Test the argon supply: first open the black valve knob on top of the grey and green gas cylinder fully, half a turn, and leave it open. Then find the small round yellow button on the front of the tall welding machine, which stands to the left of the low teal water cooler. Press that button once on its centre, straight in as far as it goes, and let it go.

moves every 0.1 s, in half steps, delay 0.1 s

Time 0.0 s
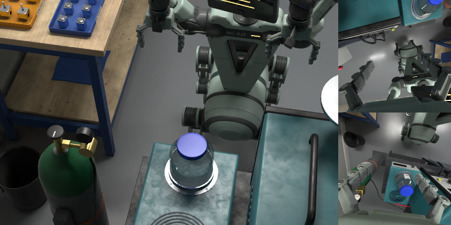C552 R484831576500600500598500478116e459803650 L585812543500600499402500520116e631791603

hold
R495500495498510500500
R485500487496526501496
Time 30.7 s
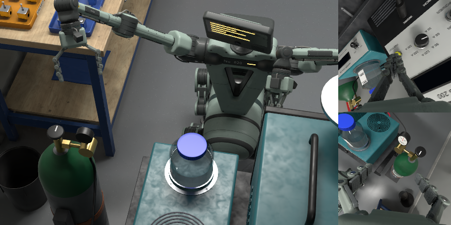C552 R419842555514580442402501478116e451855630 L583891541484560422584467458000e677863593

L500518498495480530500
L498516500495482532500
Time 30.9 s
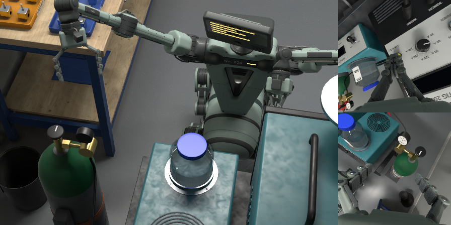C552 R420842554514580442402501478116e450855631 L583893541484556419591476465000e678863593

L498516500494482532500
L500514498495484530500
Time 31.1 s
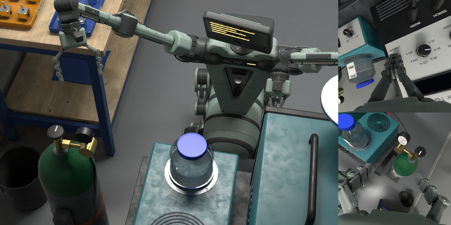C552 R419842554514580442402501478116e450855631 L583895541483553417595487472000e679864592

L500508498498490517500
hold
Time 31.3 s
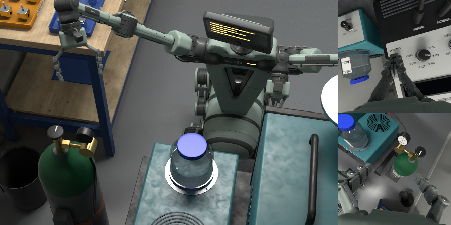C552 R419842554514580442402501478116e450855631 L582896541482548414598498479000e679865591

L500500502500500500500
hold
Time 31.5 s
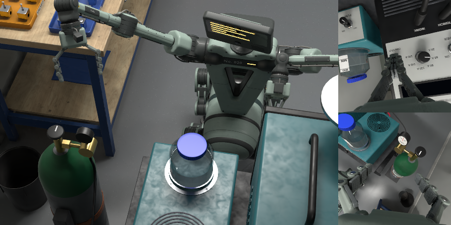C552 R419842554514580442402501478116e450855631 L582896541483548414598500480000e678865591

L500500498
L498500492
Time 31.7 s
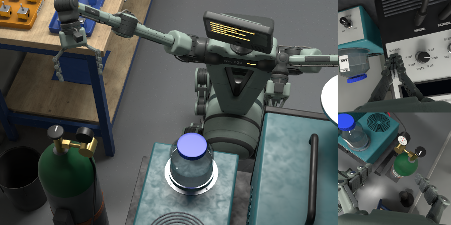C552 R420842554514580442402501478116e450855631 L582897541483548414598500480000e679865591

L497502486
L496502483
